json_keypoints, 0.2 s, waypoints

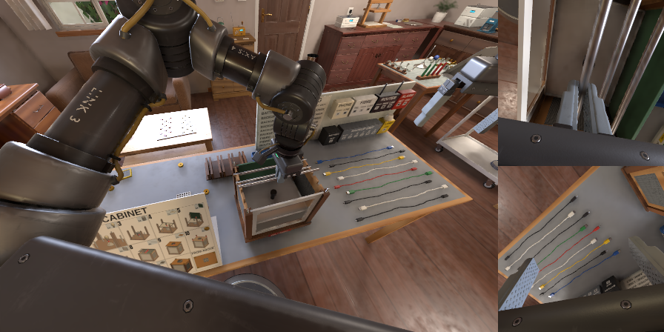R 520 -361 1232, 0 0 -100, 0 100 0, 110. L 447 -16 1029, 0 0 -100, 89 45 0, 9. Base. Head 12 50. Camera 126 16 1454, 63 13 -77, 21 -98 0
{"right": {"points": [520.3, -360.8, 1352.4, 520.1, -425.8, 1232.4, 520.2, -295.8, 1232.4]}, "left": {"points": [447.5, -16.3, 1149.1, 460.3, -9.4, 1029.1, 434.7, -22.4, 1029.1]}, "base": [0.0, 0.0, 0.000], "head": [0.207, 0.874]}

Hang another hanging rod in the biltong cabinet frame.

{"right": {"points": [520.0, -361.0, 1352.5, 519.9, -426.0, 1232.5, 520.0, -296.0, 1232.5]}, "left": {"points": [443.5, -16.3, 1135.9, 452.5, -11.4, 1016.0, 434.6, -20.4, 1015.9]}}
